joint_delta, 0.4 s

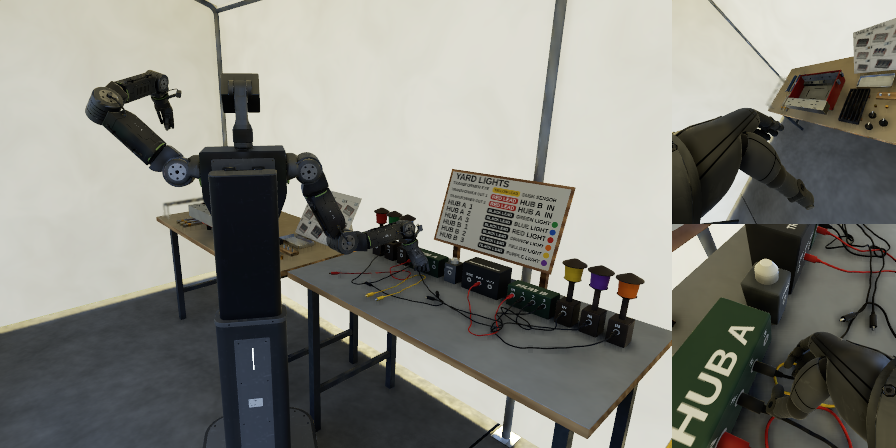R joints 5 20 68 76 -9 -75 99, 228 -698 860, 54 -21 -82, -81 -39 -43, 15, tips 14 19 91, 14 58 92, 6 37 63, -8 34 55, -18 33 50. L joints -8 131 35 97 117 -70 29, 480 304 1435, 0 0 -100, -100 0 0, 81, tips 13 10 103, 18 -89 104, 3 -90 105, -11 -90 102, -24 -88 86. Torso joints 860. Base. Camera -1462 -54 1570, 95 -16 -28, -16 -99 0

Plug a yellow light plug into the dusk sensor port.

R505478518579490443473499t500500500i500500500m500500500r500500500l500500500 L500500500500500501500500 B500500500
